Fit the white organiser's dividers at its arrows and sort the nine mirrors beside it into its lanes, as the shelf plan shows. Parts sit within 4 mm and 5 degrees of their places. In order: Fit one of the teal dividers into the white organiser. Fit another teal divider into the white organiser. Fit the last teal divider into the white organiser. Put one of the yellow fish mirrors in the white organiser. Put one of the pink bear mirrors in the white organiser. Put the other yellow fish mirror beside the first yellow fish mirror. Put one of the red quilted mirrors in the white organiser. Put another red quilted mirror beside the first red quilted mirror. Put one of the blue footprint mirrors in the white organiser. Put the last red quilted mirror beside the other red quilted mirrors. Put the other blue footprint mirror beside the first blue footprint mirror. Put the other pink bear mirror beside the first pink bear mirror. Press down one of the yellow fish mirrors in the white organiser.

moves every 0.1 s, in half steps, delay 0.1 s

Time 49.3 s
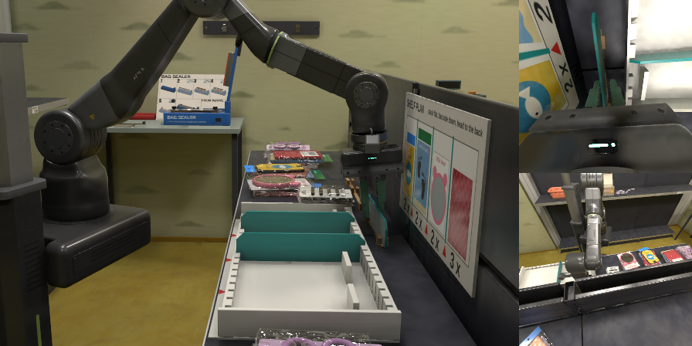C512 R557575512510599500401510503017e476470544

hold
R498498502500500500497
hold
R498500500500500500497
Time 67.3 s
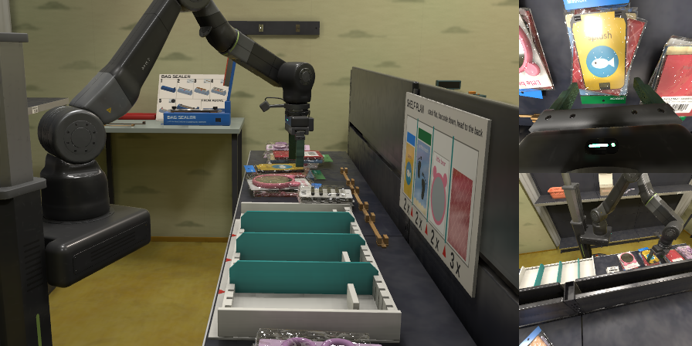C512 R526574635500600499488501599103e456463603

R496498498
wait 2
R496502498
R496504498
R496506498
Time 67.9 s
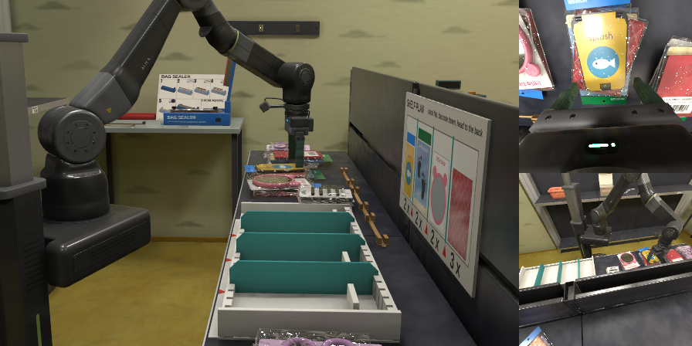C512 R526575635500600499488501599103e456463603

R494508498500500500497
R494508498
R494508500
R496508500500500500496
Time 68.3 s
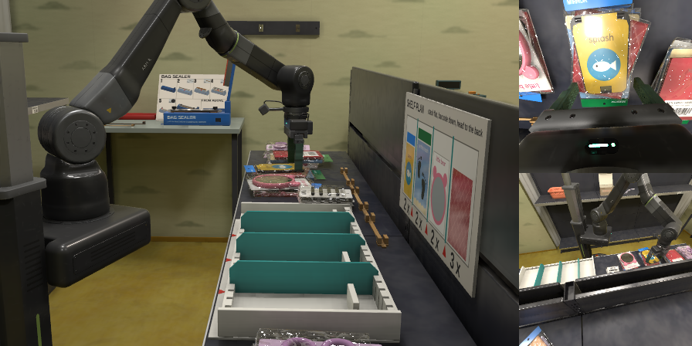C512 R525577634500600499488501599103e456464603

R496510498
R496508498
R496504498
hold
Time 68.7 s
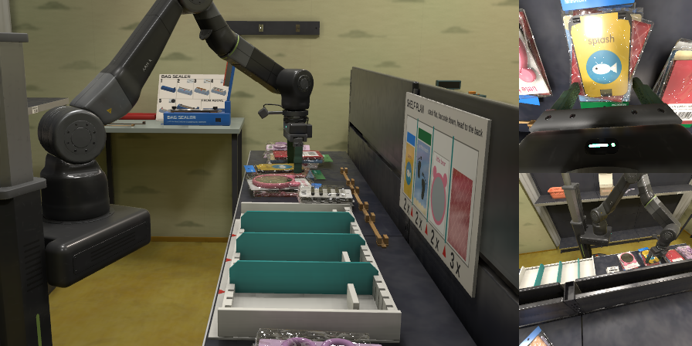C512 R525579634500600499488501599099e457464604

R498500498
hold
R498498500
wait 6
R498496500
hold
R496496500
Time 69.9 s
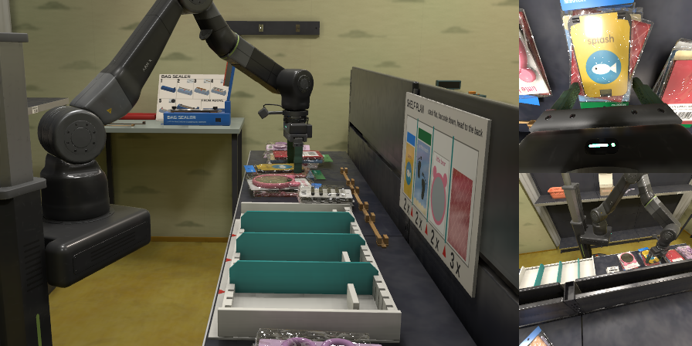C512 R525578634500600499488501599099e457464604

hold
hold
hold
R498498500500500500495
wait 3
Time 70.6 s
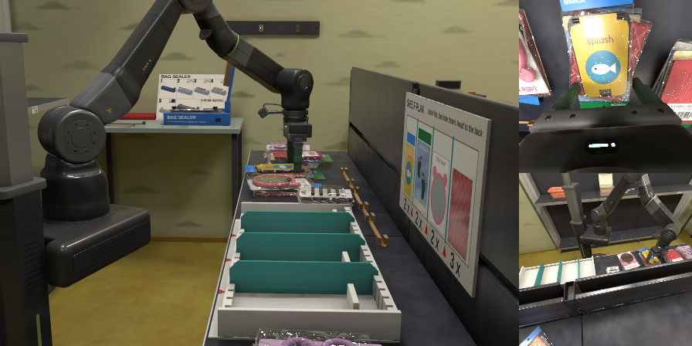C512 R525578635500600499488501599098e457464604

R498498498
R498498498500500500495
hold
R498498500500500500495
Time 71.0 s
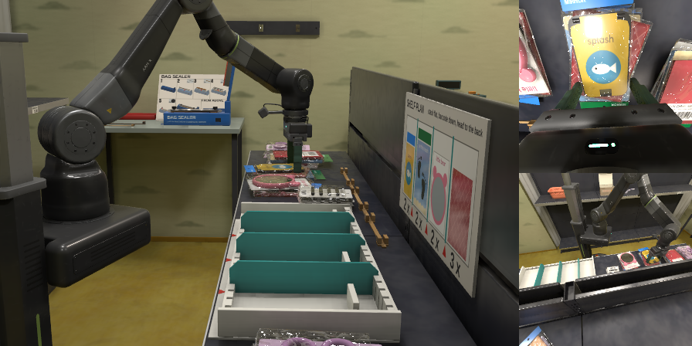C512 R525578634500600499488501599089e457464604

hold
R498498500502500500495
hold
R496498498500500500495
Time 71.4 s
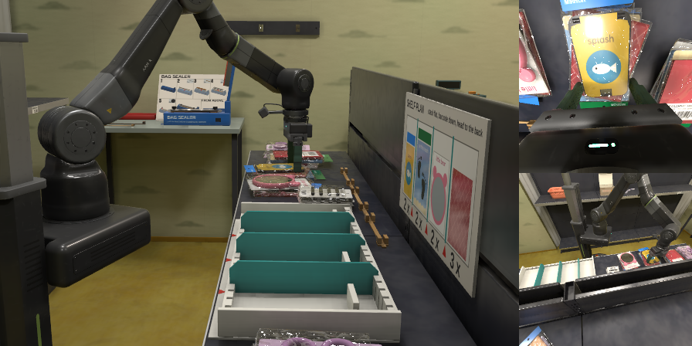C512 R525578635500600500488500599085e457464604

hold
hold
R498498500500500500504
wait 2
R498496498
R498492498
